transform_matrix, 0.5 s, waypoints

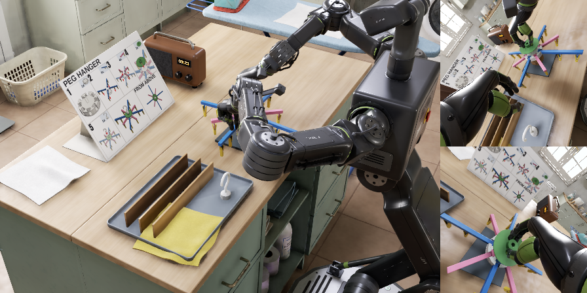R 493 -41 156, 2 1 -100, 100 0 2, 20, tips 15 29 124, 24 62 125, 6 65 125, -11 43 56, -22 42 51. L 411 181 201, 1 0 -100, -77 64 -1, 22, tips 15 -28 125, 24 -65 126, 6 -66 125, -10 -40 66, -21 -39 59. Base. Camera -228 1393 1162, 40 -69 -60, -87 -50 0
right matrix: -0.001 1.000 0.018 0.493 1.000 0.001 0.008 -0.041 0.008 0.018 -1.000 0.156; gripper: 0.020; thumb: 0.015 0.029 0.124; index: 0.024 0.062 0.125; middle: 0.006 0.065 0.125; ring: -0.011 0.043 0.056; little: -0.022 0.042 0.051
left matrix: -0.643 -0.766 0.008 0.411 -0.766 0.643 0.000 0.181 -0.005 -0.006 -1.000 0.201; gripper: 0.022; thumb: 0.015 -0.028 0.125; index: 0.024 -0.065 0.126; middle: 0.006 -0.066 0.125; ring: -0.010 -0.040 0.066; little: -0.021 -0.039 0.059
base: 0.000 0.000 0.000

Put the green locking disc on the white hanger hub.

right matrix: 0.000 1.000 0.008 0.491 1.000 0.000 0.001 -0.041 0.001 0.008 -1.000 0.154; gripper: 0.005; thumb: 0.016 0.042 0.120; index: 0.023 0.056 0.123; middle: 0.006 0.058 0.122; ring: -0.011 0.043 0.055; little: -0.021 0.042 0.051
left matrix: -0.644 -0.765 0.008 0.411 -0.765 0.644 0.000 0.182 -0.006 -0.006 -1.000 0.201
